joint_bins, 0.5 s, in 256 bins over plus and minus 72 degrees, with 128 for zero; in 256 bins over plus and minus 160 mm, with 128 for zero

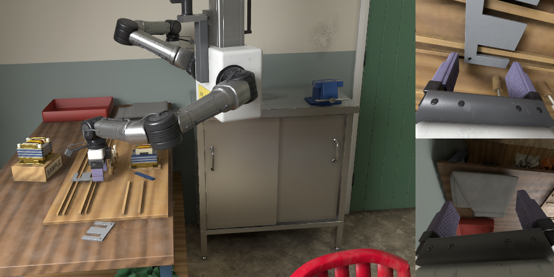R joints 115 29 69 119 67 86 29, 48 -623 283, 0 0 -100, 0 100 0, 94. L joints 79 29 -93 90 81 -82 -134, 556 122 35, 0 0 -100, -26 -96 0, 78. Torso joints 305. Base. Camera 682 1652 703, -32 -88 -35, -94 35 -2

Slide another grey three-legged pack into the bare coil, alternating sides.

128 128 128 128 128 128 128 255 127 128 128 128 127 128 127 211 128 128 128 128
